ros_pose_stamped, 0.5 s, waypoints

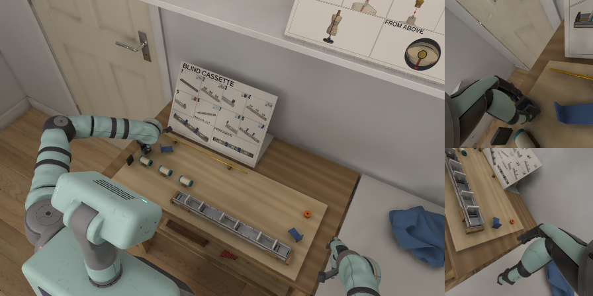R 441 -427 142, 0 -1 -100, 91 42 0, 74, tips 13 -4 104, 17 81 107, 3 83 105. L 567 365 48, 0 0 -100, -28 -96 0, 25, tips 13 -19 105, 18 -58 106, 4 -57 106. Base. Camera -39 -340 1128, 54 31 -78, 50 -87 0
right_pose: {position: {x: 0.4411, y: -0.4267, z: 0.1421}, orientation: {x: 0.539, y: 0.842, z: -0.003, w: 0.001}}
right_gripper: {position: 0.0736}
right_thumb: {thumb_x: 0.0127, thumb_y: -0.0044, thumb_z: 0.1044}
right_index: {index_x: 0.0174, index_y: 0.0808, index_z: 0.1067}
right_middle: {middle_x: 0.0034, middle_y: 0.0828, middle_z: 0.1051}
left_pose: {position: {x: 0.5667, y: 0.3647, z: 0.0479}, orientation: {x: -0.990, y: 0.140, z: -0.002, w: 0.001}}
left_gripper: {position: 0.0253}
left_thumb: {thumb_x: 0.0127, thumb_y: -0.0194, thumb_z: 0.1052}
left_index: {index_x: 0.0181, index_y: -0.0577, index_z: 0.1060}
left_middle: {middle_x: 0.0036, middle_y: -0.0570, middle_z: 0.1060}
base: {forward: 0.0000, left: 0.0000, turn_left: 0.000}

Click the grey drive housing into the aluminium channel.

right_pose: {position: {x: 0.4412, y: -0.4267, z: 0.1421}, orientation: {x: 0.539, y: 0.842, z: -0.003, w: 0.000}}
right_gripper: {position: 0.0739}
right_thumb: {thumb_x: 0.0126, thumb_y: -0.0048, thumb_z: 0.1044}
right_index: {index_x: 0.0176, index_y: 0.0843, index_z: 0.1048}
right_middle: {middle_x: 0.0034, middle_y: 0.0830, middle_z: 0.1051}
left_pose: {position: {x: 0.5673, y: 0.3635, z: 0.0844}, orientation: {x: -0.990, y: 0.140, z: -0.002, w: 0.001}}
left_gripper: {position: 0.0077}
left_thumb: {thumb_x: 0.0154, thumb_y: -0.0452, thumb_z: 0.0954}
left_index: {index_x: 0.0168, index_y: -0.0388, index_z: 0.0997}
left_middle: {middle_x: 0.0035, middle_y: -0.0477, middle_z: 0.1019}
base: {forward: 0.0000, left: -0.0002, turn_left: 0.000}
